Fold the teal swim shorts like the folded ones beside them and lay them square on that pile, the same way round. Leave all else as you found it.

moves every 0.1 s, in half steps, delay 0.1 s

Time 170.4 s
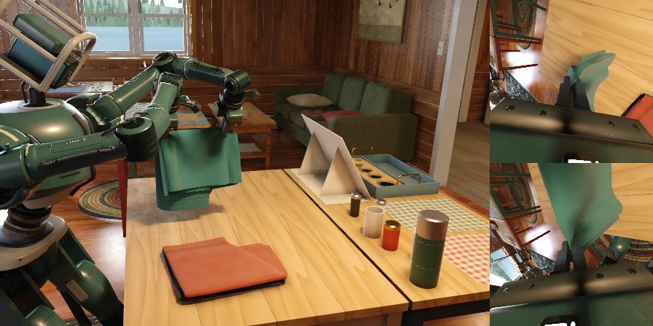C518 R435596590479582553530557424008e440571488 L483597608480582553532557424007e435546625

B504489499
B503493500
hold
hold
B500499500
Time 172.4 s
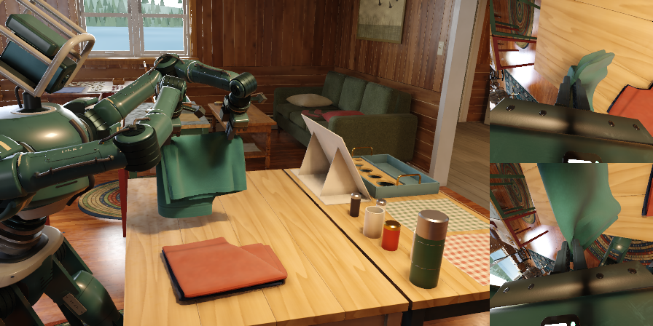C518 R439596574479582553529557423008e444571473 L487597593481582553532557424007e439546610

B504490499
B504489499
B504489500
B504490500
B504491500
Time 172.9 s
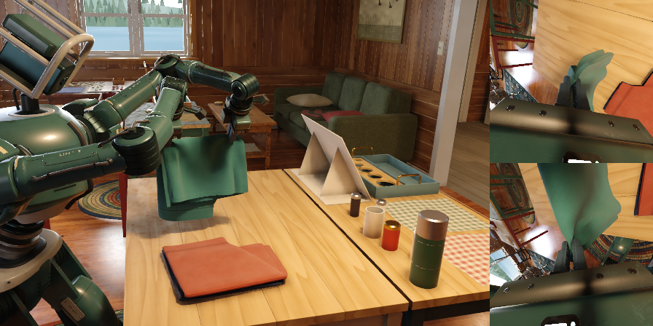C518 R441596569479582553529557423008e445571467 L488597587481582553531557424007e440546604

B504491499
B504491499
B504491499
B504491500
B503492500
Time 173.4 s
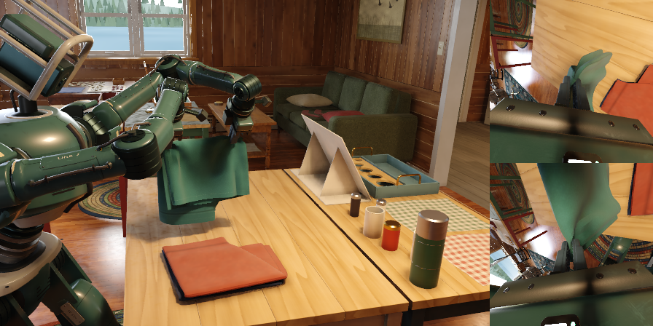C518 R442596563479582553529557423008e446571462 L490597582481582553531557424007e442546599

B503493500
B502494500
B502495500
B502496499
B502496499
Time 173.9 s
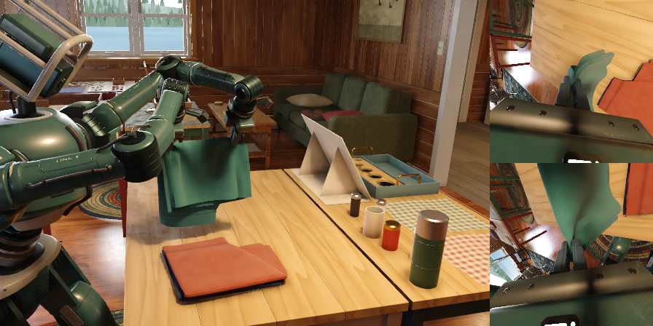C518 R443596560479582553529557423008e447571459 L490597578481582553531557424007e443546596

hold
B501498500
hold
hold
hold
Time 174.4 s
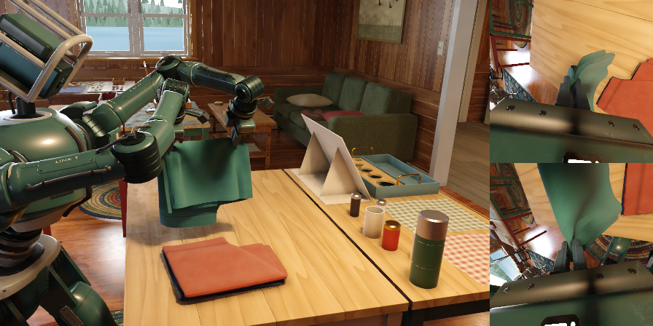C518 R443596559479582553529557423008e447571458 L491597577481582553531557424007e443546595

hold
hold
hold
hold
hold
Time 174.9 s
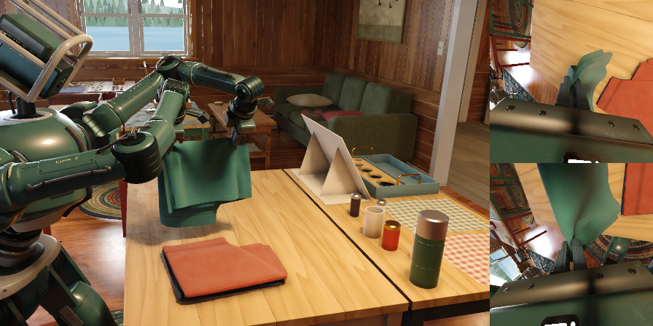C518 R443596559479582553529557423008e447571458 L491597577481582553531557424007e443546595

hold
hold
hold
hold
hold
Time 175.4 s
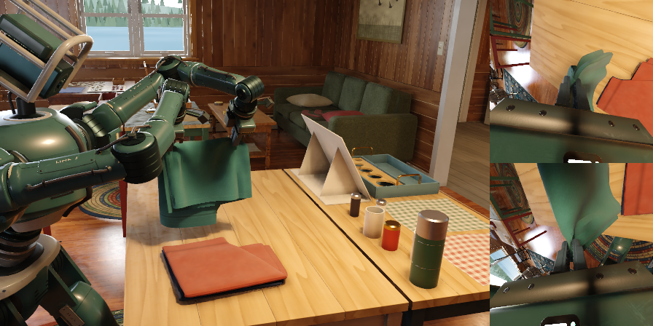C518 R443596559479582553529557423008e447571458 L491597577481582553531557424007e443546595

hold
hold
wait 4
R500512498 L500512498
R502524494 L502524494500498502500
R506532494500498500500 L504532494
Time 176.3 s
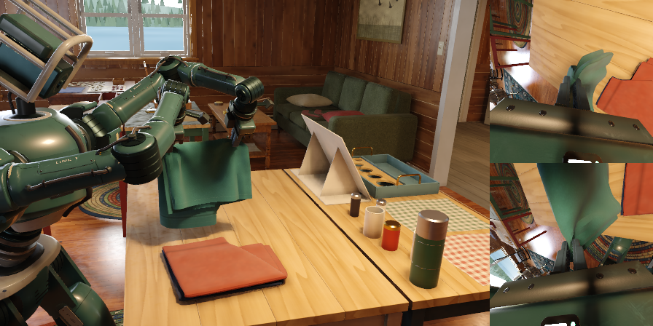C518 R443599558479582553529557423008e448572457 L491599576480582553531557424007e444547595

R507532491 L505532492
R505532490 L505534490
R503532488 L505534486
R505534486 L505534486
R505534484 L505534486
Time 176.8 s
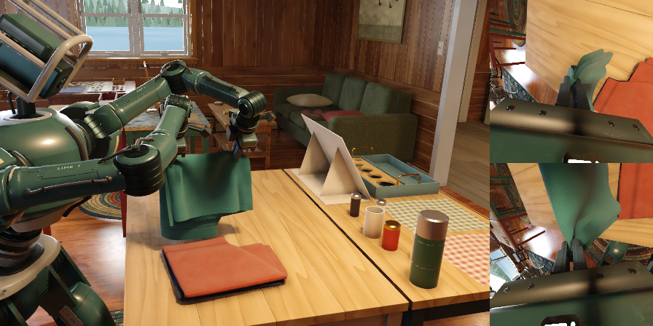C518 R445607556479582553530557423008e449577454 L492608574480582553531557424007e448550593

R507534481 L507536483e513508485
R507534479 L509534481e515506483
R508534477 L511534479e517510481
R510534475 L510534477e519514481
R510534471 L510534473e518514477
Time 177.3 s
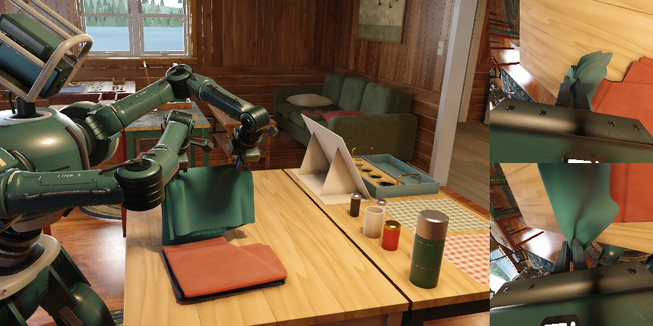C518 R447617550479582553530557423008e450583448 L495617569479582553531557424007e452553588

R512532469 L512532471e518512475
R512530467 L512530471
R510528469 L510528469
R510528469 L512528467
R512528467 L514526467
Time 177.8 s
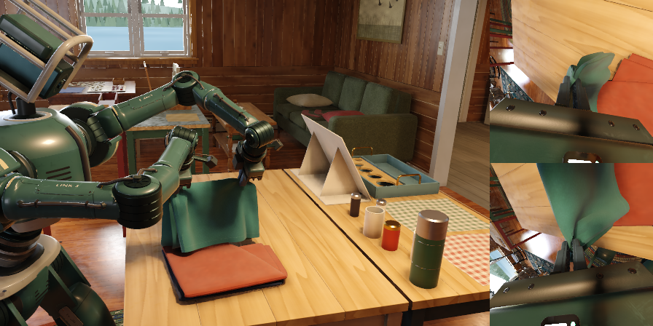C518 R450624542479582553530557423008e450588440 L498625561480582553531557424007e457557581

R514528467498500498500 L514526467498502498500
R514526467 L514526465
R514522467 L514524465498500498500
R514522465498500500500 L512524465
R512522465 L512524467498500498500
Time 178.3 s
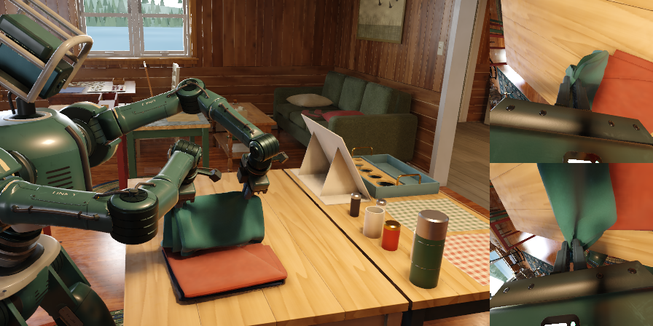C518 R454631533480583552530556423008e450591432 L501632552480583552531556423007e461562574

R510522469498500500500 L512522469
R510520471498500498500 L512520471498500500500e510510469
R510520469 L510520471498500500500
R510518471498500500500 L510520471498500498500
R510518471496500500500 L510518473498500498500
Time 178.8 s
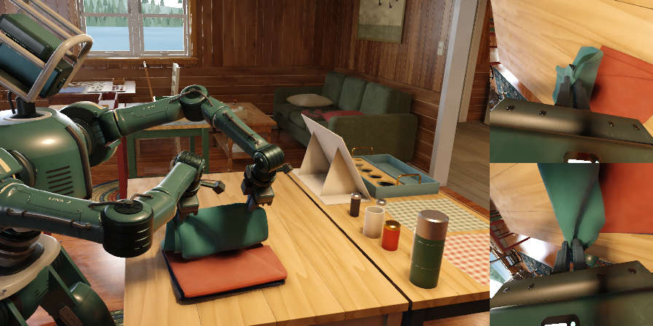C518 R456636526480584551530554422008e449594426 L504638544481584551532554422007e464565566

R510516475 L510516475496500498500
R508514477498500498500 L508514477
R505508486 L505508486
L502502494
hold
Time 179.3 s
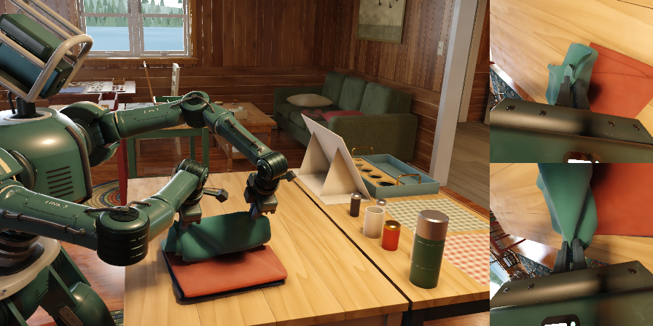C518 R458639521481585549531553421008e448595422 L506640540482585549532552421007e465568562

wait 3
R500500500
hold
hold
R504508496500500502500 L504506494
R505514490 L505512490500502498500
R507518483 L507516485
R507518483502500500500 L507516483498502496500
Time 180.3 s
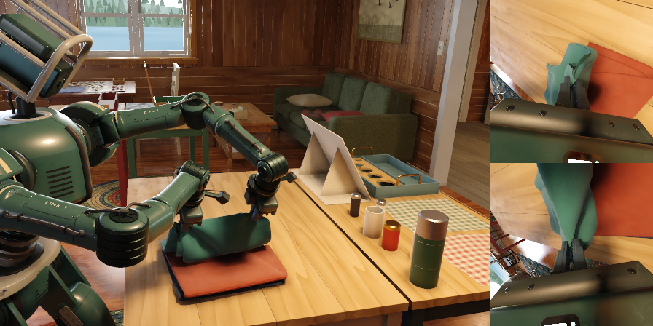C518 R459641520480585549530553421008e447596421 L507642538483585549532552421007e466569560

R509518483 L507518483
R509520481502500502500 L509520483498502496500
R511520481502500502500 L511520481
R511520481 L511520481498502496500
R511520481502500500500 L511520479
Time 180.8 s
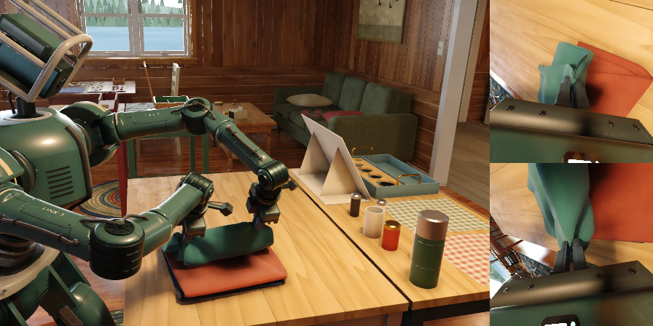C518 R461646515480584551530555422008e446600417 L509647533485587548532550420007e467573556

R511522479504500502500 L510520477498502496500
R510524477 L512520477
R512524475504500502500 L512522477498502496500
R512522475 L512522475498500496500e500514470
R512520475504502500500 L510522473498502494500
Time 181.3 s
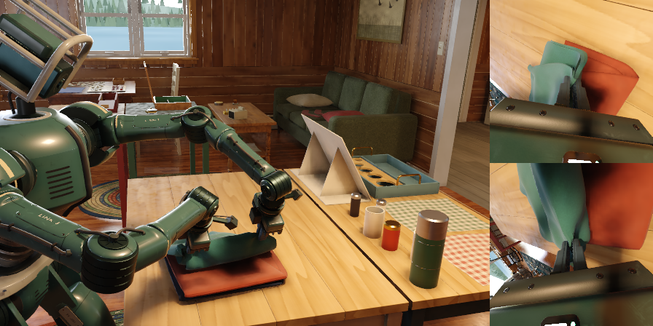C518 R464652509478582553529557423008e443604413 L512652528488588546533548418007e467578550

R512520475 L510520473
R510522475504500502500 L510520475500502496500
R510522475 L510520473498502496500
R508520473504500502500 L510518473
R508518473 L510516471498502496500
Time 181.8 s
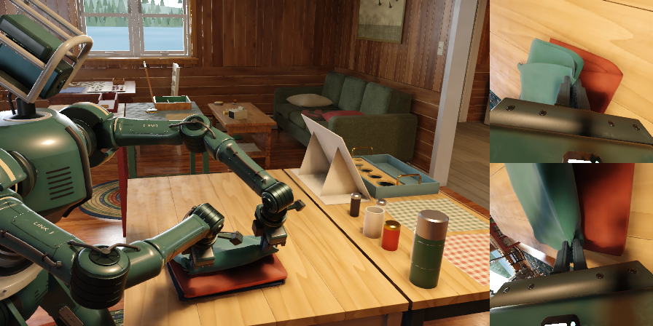C518 R467658503478580555529560425008e440608409 L515657521492589545533545417007e467583543

R510516473504500502500 L510516473
R510514475 L510514475500502496500
R510512473502500502500 L508512477
R510508475502500502500 L508508475498502496500
R508508475504500502500e493498488 L508508475498502496500
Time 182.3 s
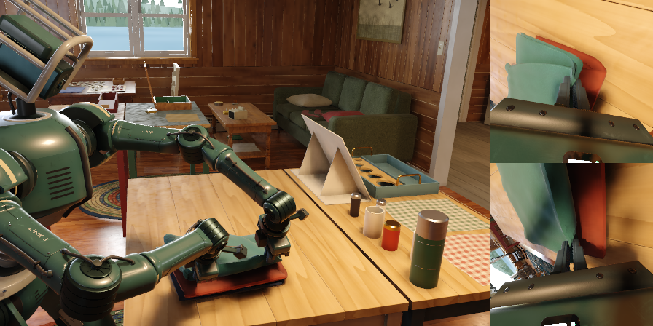C518 R470661496477578558528562427008e437610405 L517661515494589545534544417007e466588535

R509506479e493498488 L510506477
R509506481502500500500 L509506481500500498500
R505504490 L505504490500500498500
hold
L500500500
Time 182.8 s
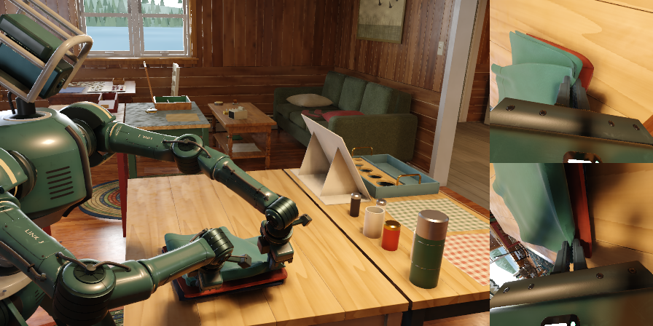C518 R472663492477577559528564428008e436610403 L519662510496589545534543416007e464591529

hold
hold
R500500496 L502502496498500498500
R501502492498500500500 L503502492496500498500
R501502488496500498500 L503502488496500498500
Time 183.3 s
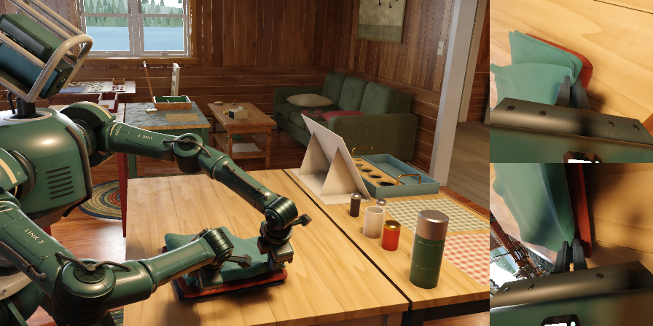C518 R472663491477577559528563428008e436610403 L519663510497590544534542416007e464591530

R501502486496500498500 L501504486494502498500
R501502484496500498500 L501504486494502498500
R501502484496500498500 L503504488494500498500
R501502484496500498500 L501506486494500498500
R501502484496500498500 L501506486494500498500
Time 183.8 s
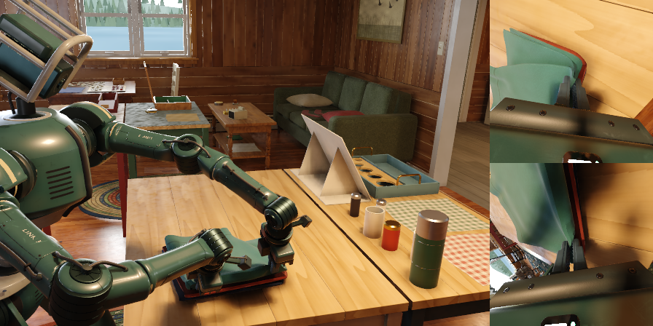C518 R472663488478580556529560426008e435609401 L519663506498592539535538414007e464591529

R501502486496500500500 L501504488496500498500
R501502490496500500500 L501504490496500498500
R502502494 L501504492
L502502496
R500502498
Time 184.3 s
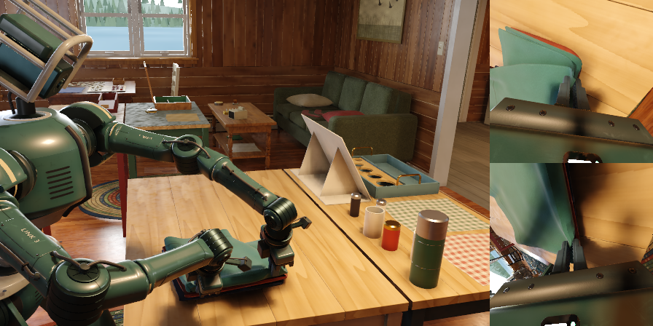C518 R472663486478581555529559424008e435609400 L519664504499593537535535413007e463591529

hold
hold
R500500498498500498514 L502500498496500498514
R502502496496500498511 L504500494494500498511
R504500494494500498500 L504500494494500496500
R504500494494500498507 L503498492492500497507
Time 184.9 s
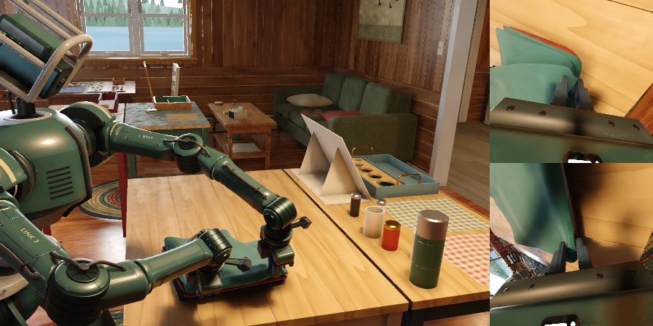C518 R472664485479582553529557423019e435608400 L520664503500594535535533412018e464591530

R503500492492500497500 L503498492490500497500
R503500492492500497513 L503498490490500497508
R503498490492500497500 L505498490492500497500
R503498488492498497500 L505496488492500497500
R505498486492500497500 L505494486490500497500
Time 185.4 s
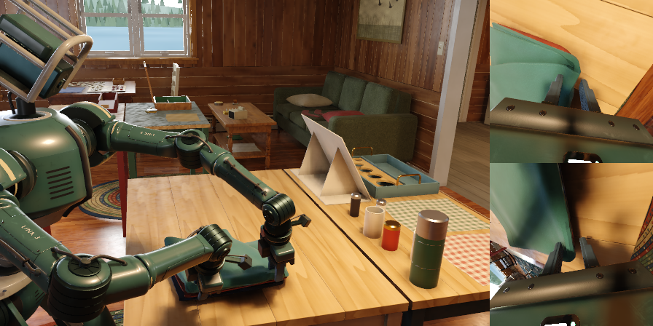C518 R473664483481586547531551419032e436605400 L521663501503596528536525410031e465588534

R505496486492500497500 L505494486490500497500
R507492481492500497500 L507490483490500497500
R507486481492500497504 L507486479490500495504
R507480481490500497500 L509478481488500495500
R507470483490500497507 L507470483490500497509
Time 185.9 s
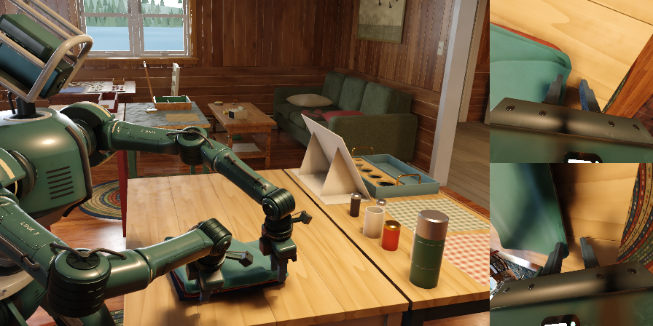C518 R475661478484590541532544416036e437602399 L522661496507598519537515408036e466586536

R505460488492500499500 L505456488492500497500
R501450492496500498508 L501446490494500498508
R500440498 L500436498e499456514
R500438500 L498438500498500500500
R500458502 L500458502
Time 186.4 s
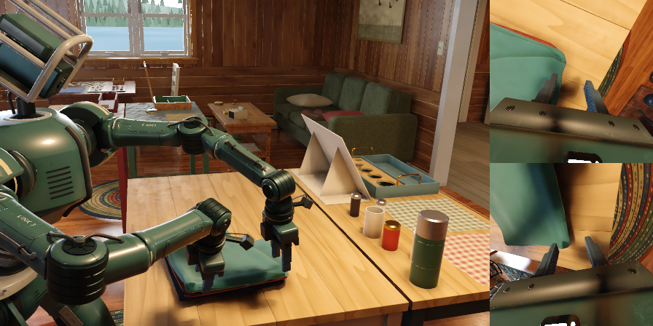C518 R476649476486592536533539414050e437594398 L523647494509599513537509407050e466577540

hold
L500500500
hold
R498498500498500500509 L498500502500500500508
R496492504496500498500 L493492517
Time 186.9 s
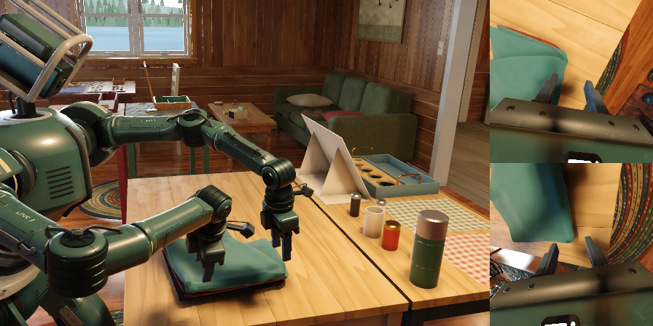C518 R476645476486592536533539414050e438593398 L523644494509599512537508407051e466576540

R493484511494500498512 L486484533498500500510
R489478515494500498500 L481478545496500502500
R487474517492500497508 L477476550496500502508
R487472515492500497500 L476474554
R485472515490500497507 L474472558498500502507
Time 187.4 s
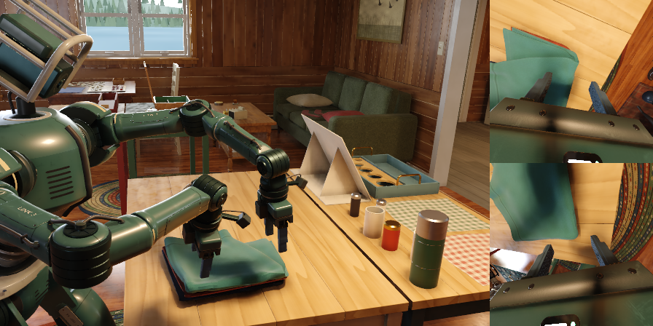C518 R473640479488594531533533412074e440589400 L519639504508599510537507407074e466569557

R485470515490500497500e511466515 L474470560496498504500e487470569
R483468519490500497508 L472470562496500504508
R483466519490500497500 L471470566496500504500
R483468519490500497508 L471472568496500504508
R485466519490500495500 L471470566496500502500
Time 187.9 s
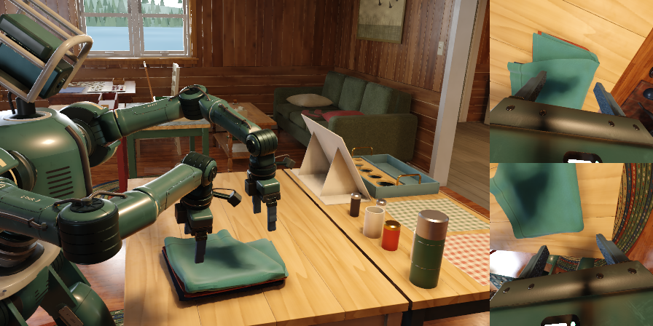C518 R469632484491597522534524409093e442581405 L511631520506600507537505407093e461563576

R485466519488500495507 L468470564496500502507e467482570
R485464519488500497500 L471468566e464482565
R485466519490500497506 L473468566496500504506e464488561
R485468519490500497500 L472468564496500504500
R485470519490500497500 L472468562496500504500
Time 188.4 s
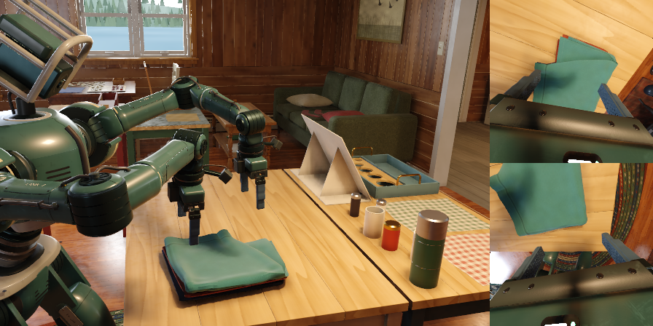C518 R465623488495599512535513407110e445573412 L504623537504600503537502407110e452560594

R485470517490500497500 L472470560
R487472515492500497500 L476472556498500502500
R487472515492500497500 L478474552498500502500
R487474515492500497500 L479476550496500502500
R487476515492500497500 L479480548
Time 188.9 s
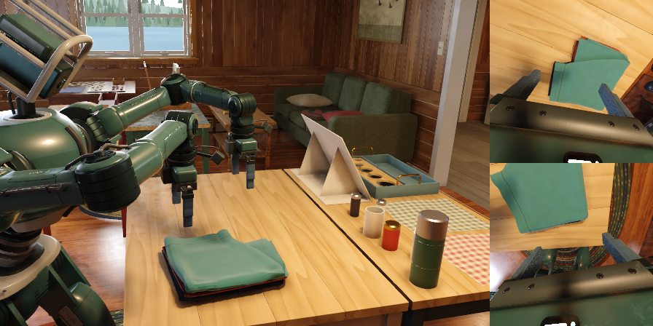C518 R462616493498600504535504406110e446566419 L497616552502600501537500407110e442561606

R489480513492500499500 L483482543498500502500
R494486506 L490490525e483498515
L497496508
L500500500
R500502500
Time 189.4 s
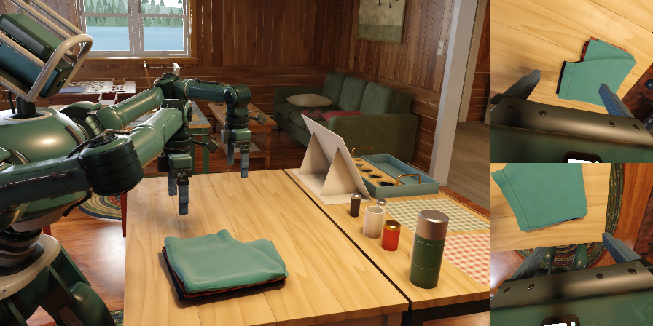C518 R460612495499600499535499406110e446563422 L494613559501600499537499407110e438562610

hold
hold
hold
hold
hold
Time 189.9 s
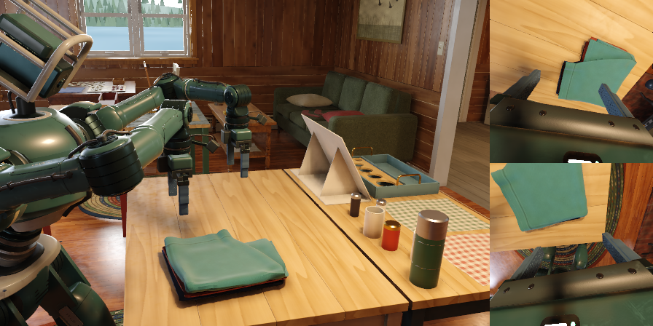C518 R460612495499600499535500406110e446563422 L494613559501600500537499407110e438562610

hold
hold
hold
hold
